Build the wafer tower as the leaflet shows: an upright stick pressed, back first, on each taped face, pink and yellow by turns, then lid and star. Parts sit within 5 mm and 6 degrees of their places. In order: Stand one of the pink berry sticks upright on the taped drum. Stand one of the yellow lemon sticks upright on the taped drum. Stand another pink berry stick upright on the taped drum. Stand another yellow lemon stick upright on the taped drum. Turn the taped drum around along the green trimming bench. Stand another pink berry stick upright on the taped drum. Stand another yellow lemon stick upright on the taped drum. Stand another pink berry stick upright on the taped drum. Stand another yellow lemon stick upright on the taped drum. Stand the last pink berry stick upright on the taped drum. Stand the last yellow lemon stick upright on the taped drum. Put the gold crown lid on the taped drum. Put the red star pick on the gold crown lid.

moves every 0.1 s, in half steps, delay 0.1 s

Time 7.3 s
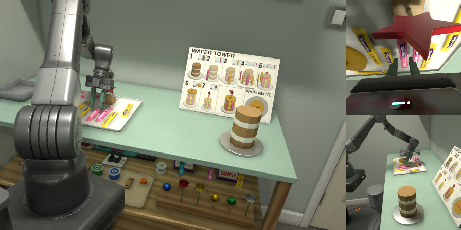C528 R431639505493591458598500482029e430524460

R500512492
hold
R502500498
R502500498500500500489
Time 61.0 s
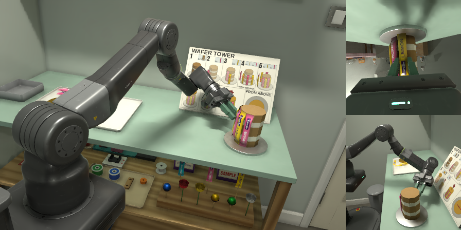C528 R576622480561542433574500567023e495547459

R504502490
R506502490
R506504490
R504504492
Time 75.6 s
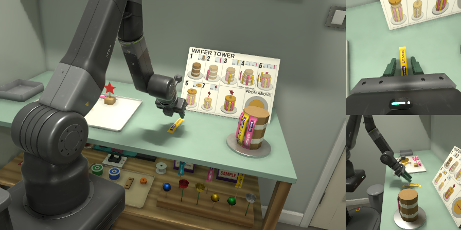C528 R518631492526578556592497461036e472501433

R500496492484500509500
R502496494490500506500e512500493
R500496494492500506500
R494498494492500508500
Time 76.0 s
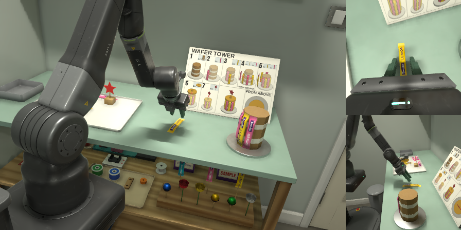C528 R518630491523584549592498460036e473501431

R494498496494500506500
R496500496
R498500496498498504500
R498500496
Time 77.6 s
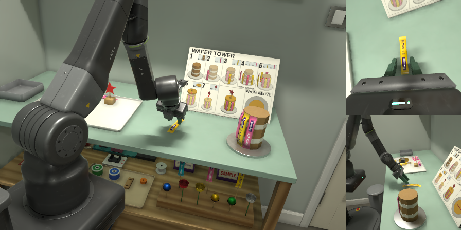C528 R516636488517582555592507462036e478504433

R500508506
R502508508
R503514512
R503520514
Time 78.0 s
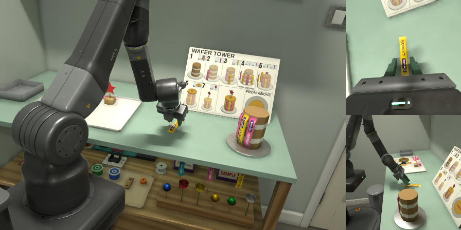C528 R517639490517582555592507462036e479507436

R502518510
R502512506
hold
hold
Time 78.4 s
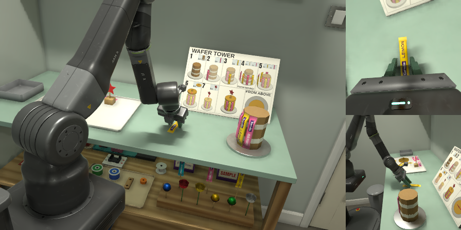C528 R517642492517582555592507462036e480509439

R500498498500500498483
hold
hold
hold
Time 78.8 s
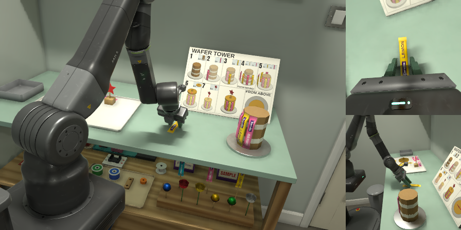C528 R517642492518582555592506462033e479509439

hold
hold
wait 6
R500482498
R502464498
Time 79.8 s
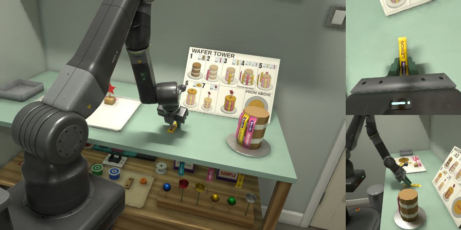C528 R517641492518582555592506462024e479508438

R508462498496494492500
R512470497489486486500
R514472497485484483500
R518470495483482479500
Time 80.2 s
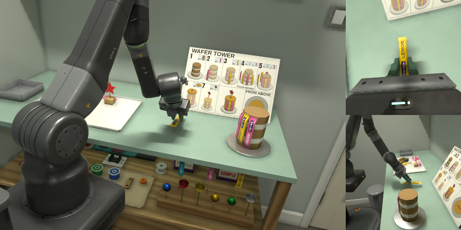C528 R520634491520584551595495469024e477503433

R518474497483482479500
R522478497483486483500
R522478495483486483500
R526474495481484483500
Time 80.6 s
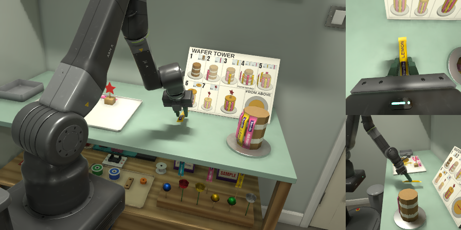C528 R525628490528587541596476485024e475501430

R530474495477482481500
R532476494475482481500
R532476494473484481500
R534478494473484481500
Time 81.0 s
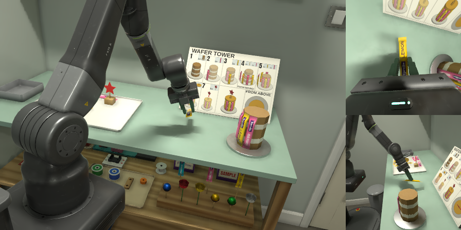C528 R531624490535589530593463502024e474500429

R538478494473484483500
R538480494471484483500
R538482494469486483500
R538484496469486485500
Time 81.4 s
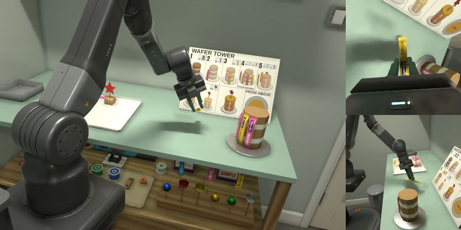C528 R540620489543589515586455522024e474501431

R538484494469486487500
R538486492469488487500
R540490492467490488500
R540490490467490488500
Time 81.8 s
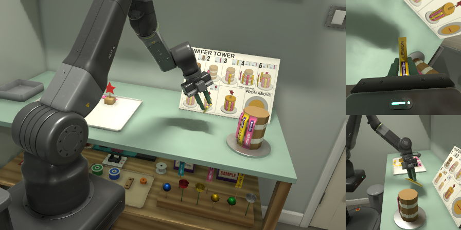C528 R548617488550586498579455541024e477505435

R539490488467490490500
R539492488466490492500
R540494490466492494500
R540496490466494494500
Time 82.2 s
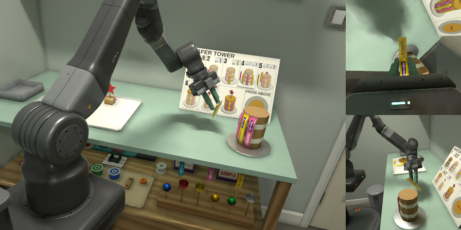C528 R557616485556581481573463558024e481511441

R541498488464496494500
R539500488464496496500
R537502488464496498500
R535508486464498500500
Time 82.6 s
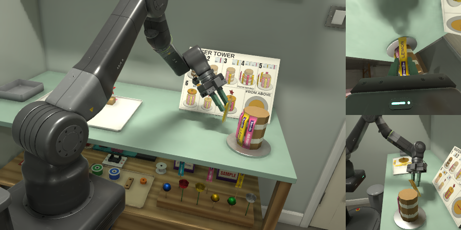C528 R567616483559571461570479568024e486521447

R533512486466500500500
R527512487470502501500
R521510485474502501500
R517514485482502501500
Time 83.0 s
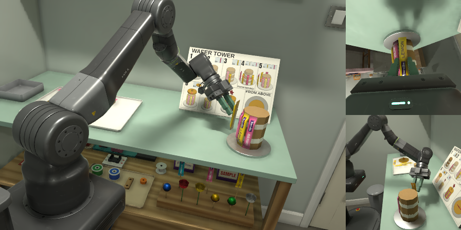C528 R573619480558561445571496571024e492533453

R513516485488500501500
R511512487494500500500
R510506490
R506500492
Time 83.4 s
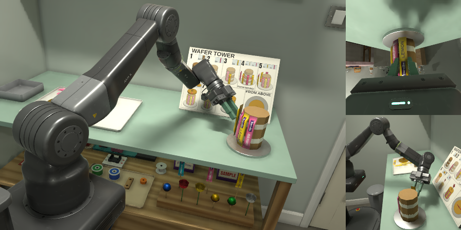C528 R576622478557558442571500570024e494536454

R502498494
hold
hold
R500502498498504502500
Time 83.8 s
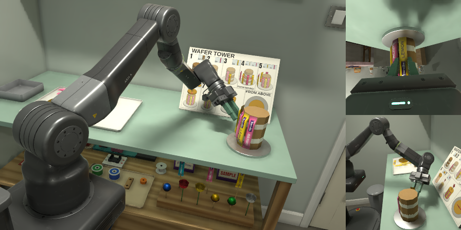C528 R577622477557558442571500570024e495536453

R502504496498508502500
R506502496
R506500494500502500500
R506498492
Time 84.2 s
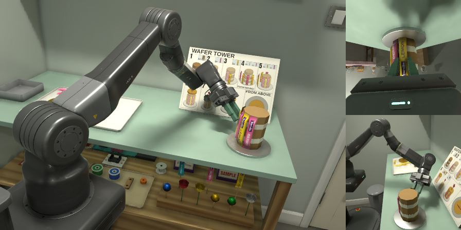C528 R578622476554558439574502568024e496539454

R506498492
R504498492
R504500494
hold
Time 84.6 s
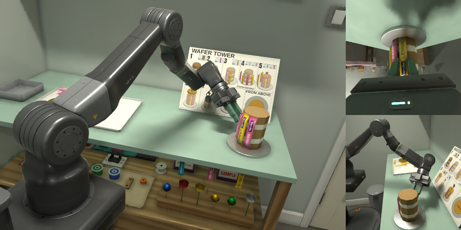C528 R579623475554558439574502568024e497539453

R502502496
hold
R500502496
R500502496
